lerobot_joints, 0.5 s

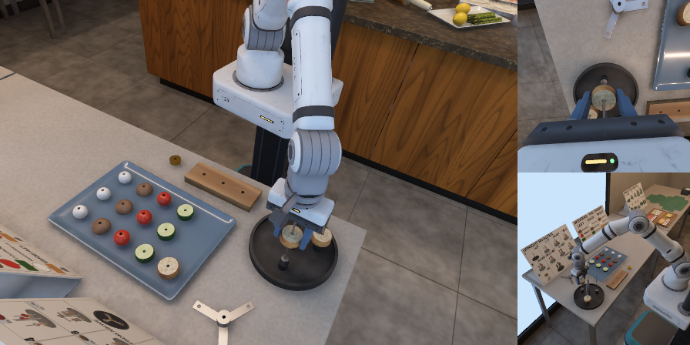R joints -41 42 88 0 49 35, 516 397 128, 0 0 -100, 10 -99 0, 46. Torso joints 522. Base. Camera 931 534 708, -63 -35 -70, -57 82 10
{"j1.pos": -41.1, "j2.pos": 42.4, "j3.pos": 88.1, "j4.pos": 0.1, "j5.pos": 49.4, "j6.pos": 35.1, "grip.pos": 42, "t1.pos": 522.4, "forward.pos": 0.0, "left.pos": 0.0, "turn_left.pos": 0.0}

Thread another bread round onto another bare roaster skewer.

{"j1.pos": -41.0, "j2.pos": 42.5, "j3.pos": 88.4, "j4.pos": 0.1, "j5.pos": 49.0, "j6.pos": 35.0, "grip.pos": 53, "t1.pos": 522.3, "forward.pos": 0.2, "left.pos": 0.0, "turn_left.pos": 0.0}
